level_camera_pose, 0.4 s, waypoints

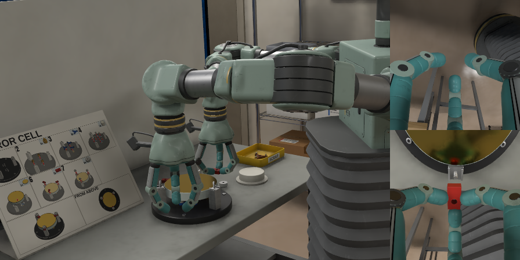R 31 522 1414, 0 100 0, 93 0 36, 16, tips 0 -18 133, 14 8 133, -13 8 132. L -64 437 1029, 0 100 0, -2 0 100, 29, tips 0 23 146, 20 -11 147, -19 -11 147. Base. Camera 647, -2 27 96, 100 6 0
R508630603500600500593500536016t500500500i500500500m500500500 L484609507500600500498500600029t500500500i500500500m500500500 B500500500

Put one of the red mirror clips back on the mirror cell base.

R507631604500600500593500535002t500504498i497496497m501499500 L484609507500600500498500600030
